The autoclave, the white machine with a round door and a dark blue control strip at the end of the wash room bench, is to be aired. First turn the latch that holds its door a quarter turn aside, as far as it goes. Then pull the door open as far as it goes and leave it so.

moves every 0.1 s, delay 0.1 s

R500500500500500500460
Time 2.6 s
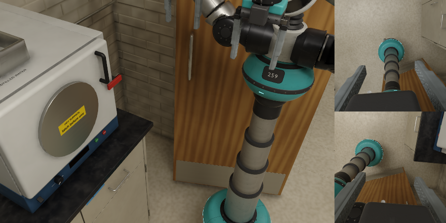C542 R509608462501600500413501549080e504580521 L547603404500600499413500549080e606576402

R501502499500502501460
R503506498501506503460
R503512497502511505460
R500517498502514507460
R495522500501516508460
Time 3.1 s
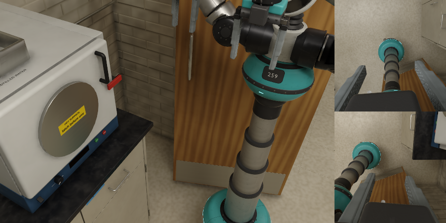C542 R510612461496600502419495559044e506578521 L547603404500600499413500549080e606576402

R490525502500517509460
R484527505500517509500
R480529508500517509500
R476532510499517509500
R472533511499516510500
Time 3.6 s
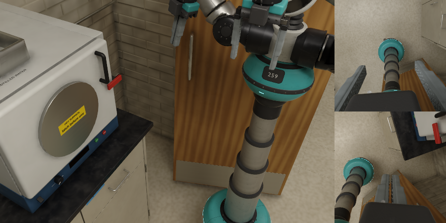C542 R501628464479597507447482583000e505582525 L547603404499600499413500549080e606576402

R470533513498516510500e493516510
R468534514498516510500
R467534514497516510500
R465533515497516510500
R464533516497515510500
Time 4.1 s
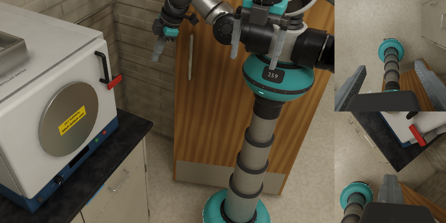C542 R485645470466593512474479594000e501590530 L547603404499600499413500549080e606576402

R465532516496515511500e499514510
R466530515495515511500e503506508
R467528514495515511500
R469526513495515512500
R472524513494515512500
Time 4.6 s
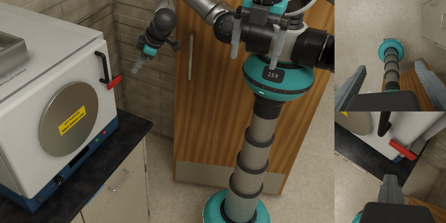C542 R467662478452586517506484599000e499598535 L547603404499600499413500549080e606576402

R476520511494514511500
R480515509494513511500
R486511506494511509500
R491507503496508507500
R495504502498504504500
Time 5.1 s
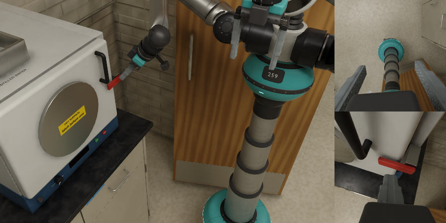C542 R456671483441578521531498595000e497600534 L547603404499600499413500549080e606576402

R498501501499501502500
hold
hold
R500502500
R497511500
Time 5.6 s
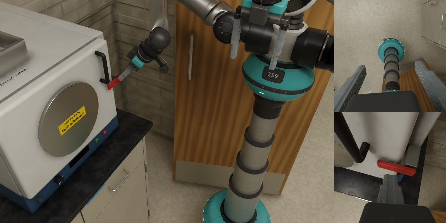C542 R455672483439577521533500594000e497601534 L547603404500600499413500549080e606576402

R493521499
R490528499
R489532498
R488531499
R488526499
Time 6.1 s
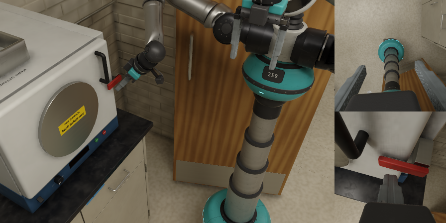C542 R450686483439577521533500594000e491609530 L547603404499600499413500549080e606576402

R489510501
R490494502
R494481502
R499474501
R501471504
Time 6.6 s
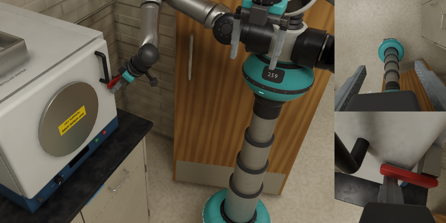C542 R446683483440577521533500595000e492607531 L547603404500600499413500549080e606576402

R502472507
R503476511
R504480513
R505486514
R505492514
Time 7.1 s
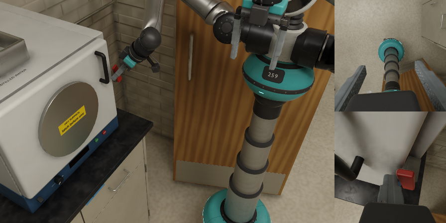C542 R448673487439577520533501595000e498598534 L547603404500600499413500549080e606576402

R504497510
R503498505501501500500
R507491497501503500500
R513481490500504499500
R515469482500505499500e492505495
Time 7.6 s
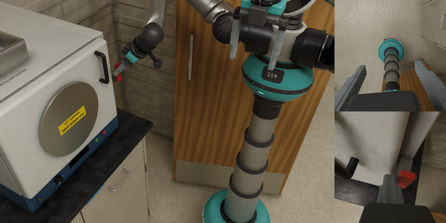C542 R451669488440577522535500594000e501595535 L546603404500600499413500549080e606576402

R511460477500505499540
R505456474500506499540
R500454476500506499540e490489476
R496456478500506499535e499473472
R492458479500505500500e504469471
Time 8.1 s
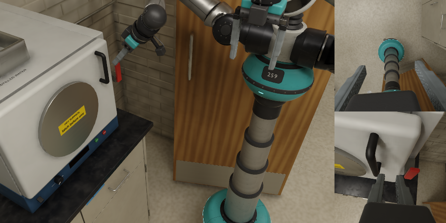C542 R455647476444578527544500590022e496595528 L547603404500600499413500549080e606576402

R490468482500504500500e503479477
R489480489500503500500e501488484
R492491495
R497497499
hold
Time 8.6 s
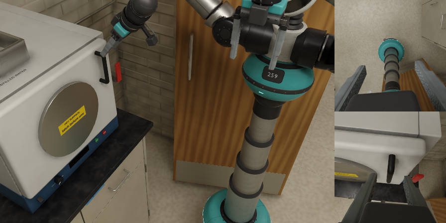C542 R451635470446579530549500587043e497585517 L547603404500600499413500549080e606576402

hold
R496507503
R491514505
R488519506
R488520507500500500485
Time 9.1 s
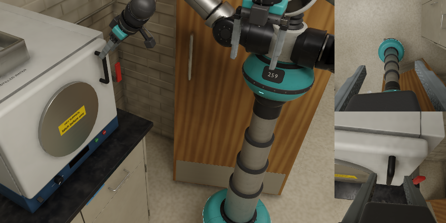C542 R448639471446579530549500587043e496587518 L547603404499600499413500549080e606576402

R490516506
R492512504
R496506502
R499503501
hold
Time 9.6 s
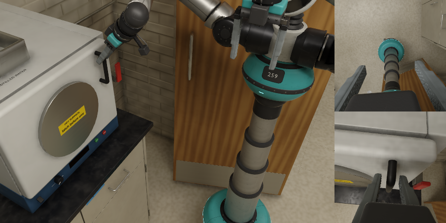C542 R444645474446579530549500587028e494591520 L547603404500600499413500549080e606576402

R500500500499500500484
hold
hold
hold
R505500496500502499497
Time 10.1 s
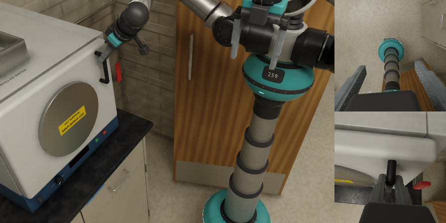C542 R444645474446579530549500587014e494591521 L547603404500600499413500549080e606576402

R515500489499505497500
R525500481497509495497
R534501473495512493500
R537501468493513492500
R536501466492513492500
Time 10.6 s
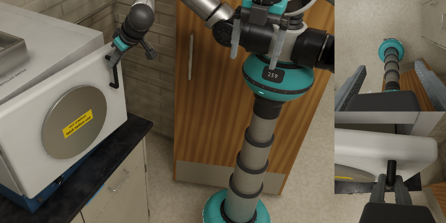C542 R458645463460585533563500578014e494585509 L547603404500600499413500549080e606576402

R533502466491514491500
R532502464491514491500
R530502463490513491503
R528502462489513492497
R525501461488513493495e499501480
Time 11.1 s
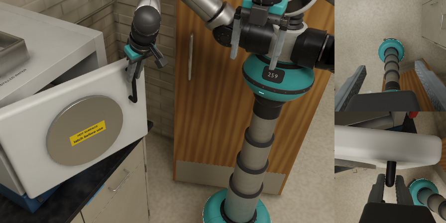C542 R474646443481595525580500560014e495581494 L547603404500600499413500549080e606576402

R524500461489513492500e496506481
R522500460488513493497e496506482
R520501460488513494500e495507484
R518501459487513494500e495508485
R516501459487512494500e497508485
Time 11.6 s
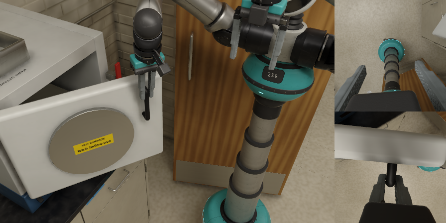C542 R484646423495599510591500542014e494583486 L547603404500600499413500549080e606576402

R515501457487512495500e496510486
R513501457486513496500e496509486
R511501457486513496500
R509501457486512497500
R507501457486512498503
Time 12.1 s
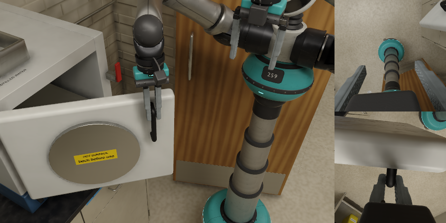C542 R489646398503598483598500518014e493587476 L547603404500600499413500549080e606576402

R505501456486512498497
R503500456486512499500
R502500457487511499500e503505484
R501500461488511500500e502507485
R500500466489509500500e500508487
